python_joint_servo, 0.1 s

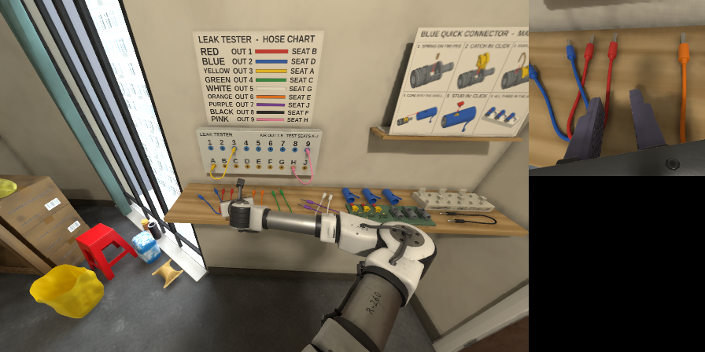R joints 58 93 -95 128 -149 58 78, 802 80 898, 84 20 -50, 23 -97 0, 27. Torso joints 553. Base. Camera 259 -5 1365, 84 -5 -54, -6 -100 0
arm.servo_j([1.017, 1.628, -1.666, 2.241, -2.602, 1.019, 1.361])
arm.gripper.move(0.027)
torso.move(0.553)
base.move(0.000, 0.000, 0.000)

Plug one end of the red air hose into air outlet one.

arm.servo_j([0.961, 1.590, -1.687, 2.127, -2.667, 0.955, 1.344])
torso.move(0.551)
